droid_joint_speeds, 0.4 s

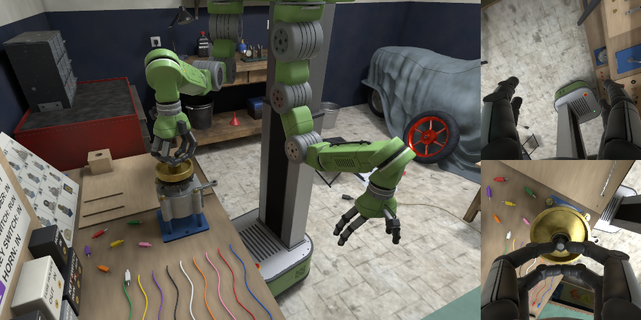R joints -44 31 54 28 118 150 -34, 480 184 238, 0 -1 -100, -96 -28 0, 13, tips 19 -14 131, 18 15 131, -18 6 127, -18 -6 127. L joints 85 -1 21 98 74 -164 137, 114 573 70, 0 0 -100, 85 -52 0, 126, tips 18 74 147, 18 -74 147, -18 -74 147, -18 74 147. Torso joints 717. Base. Camera 693 832 645, -47 -71 -52, -83 55 -1

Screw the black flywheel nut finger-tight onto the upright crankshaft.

[0.05, 0.13, -0.20, 0.06, 0.00, 0.00, 1.95, 1.00, 0.000, 0.005, -0.003, 0.000, -0.008, -0.007, 0.000, -0.010, -0.007, 0.000, 0.008, -0.005, 0.00, -0.02, 0.04, -0.02, 0.03, -0.03, 0.03, 0.00, 0.000, 0.000, 0.000, 0.000, 0.000, 0.000, 0.000, 0.000, 0.000, 0.000, 0.000, 0.000, -0.004, 0.000, 0.000, 0.000]
